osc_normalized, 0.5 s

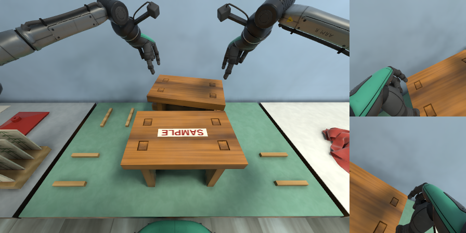R 598 -196 1121, 3 14 -99, 98 -18 0, 47, tips 15 4 124, 15 89 126, 6 44 74, -10 40 66, -21 39 60. L 642 80 1119, -3 -25 -97, -99 17 -1, 48, tips 15 -4 124, 15 -89 125, 6 -43 74, -10 -40 66, -21 -39 59. Base. Head 0 39. Camera 126 0 1331, 71 0 -70, 0 -100 0

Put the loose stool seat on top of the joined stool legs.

[-0.001, -0.031, 0.063, 0.000, 0.000, 0.000, 0.01, 0.000, 0.000, 0.000, 0.000, 0.000, 0.000, 0.000, 0.000, 0.000, 0.000, 0.000, 0.000, 0.000, 0.000, 0.000, 0.000, 0.030, 0.067, 0.000, 0.000, 0.000, 0.01, 0.000, 0.000, 0.000, 0.000, 0.000, 0.000, 0.000, 0.000, 0.000, 0.000, 0.000, 0.000, 0.000, 0.000, 0.000, 0.000, 0.000, 0.000, 0.000, 0.000]
